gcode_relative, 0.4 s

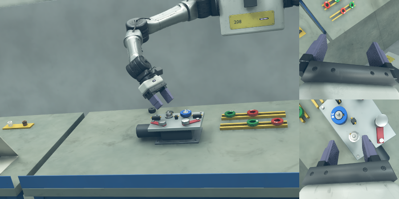R 650 -353 132, 31 56 -77, 88 -48 0, 56. L 474 154 476, 19 -47 -86, -65 -72 25, 94. Camera 2086 7 710, -90 -26 -35, -22 96 -16

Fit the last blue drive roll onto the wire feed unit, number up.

T1 G91 G1 X-25.9 Y-87.3 Z-23.6 A4.1 B-2.3 C-15.4 S55.7
T2 G91 G1 X-0.1 Y0.2 Z0.0
